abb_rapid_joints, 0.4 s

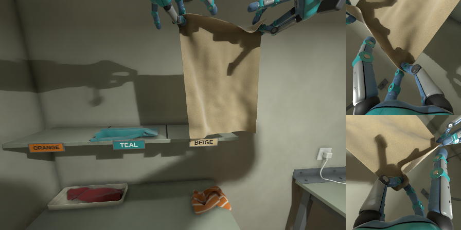R joints 81 88 -59 110 120 -26 -11, 528 -227 1504, 65 72 -25, 17 19 97, 0, tips 0 -8 120, 83 0 119, 0 5 118, -76 0 122. L joints 92 36 -52 112 36 -78 66, 513 -26 1508, 86 -44 -26, -22 14 -97, 0, tips 0 3 124, 75 0 122, 0 -4 127, -75 0 122. Torso joints 679. Base. Head 0 12. Camera 169 0 1327, 98 0 -21, 0 -100 0
T_ROB_R: MoveAbsJ [81.2,88.4,-59.0,110.2,119.9,-25.7,-11.2], vmax, fine, tool0;
T_ROB_R: g_MoveTo 0.0;
T_ROB_R: Set_thumb [0.0,-8.0,120.1];
T_ROB_R: Set_index [83.0,0.0,118.9];
T_ROB_R: Set_middle [0.0,4.9,118.3];
T_ROB_R: Set_ring [-75.6,0.0,121.6];
T_ROB_L: MoveAbsJ [92.3,35.5,-51.7,111.8,36.3,-77.9,66.4], vmax, fine, tool0;
T_ROB_L: g_MoveTo 0.0;
T_ROB_L: Set_thumb [0.0,2.8,123.9];
T_ROB_L: Set_index [75.4,0.0,121.7];
T_ROB_L: Set_middle [0.0,-4.1,127.1];
T_ROB_L: Set_ring [-75.0,0.0,121.9];
Set_torso [678.6];
Set_base [0.0,0.0,0.0];
Set_head [-0.1,12.1];

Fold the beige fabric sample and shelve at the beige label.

T_ROB_R: MoveAbsJ [83.9,88.4,-60.7,110.1,116.3,-26.3,-6.6], vmax, fine, tool0;
T_ROB_R: Set_thumb [0.0,13.2,103.7];
T_ROB_R: Set_index [83.8,0.0,117.5];
T_ROB_R: Set_middle [0.0,-22.1,93.8];
T_ROB_R: Set_ring [-75.8,0.0,121.3];
T_ROB_L: MoveAbsJ [91.8,35.5,-51.1,111.8,36.2,-77.3,67.1], vmax, fine, tool0;
T_ROB_L: Set_thumb [0.0,-28.0,96.9];
T_ROB_L: Set_index [76.2,0.0,121.1];
T_ROB_L: Set_middle [0.0,43.7,82.0];
T_ROB_L: Set_ring [-75.1,0.0,121.8];
Set_base [-0.1,0.0,0.0];
Set_head [-0.1,12.2];
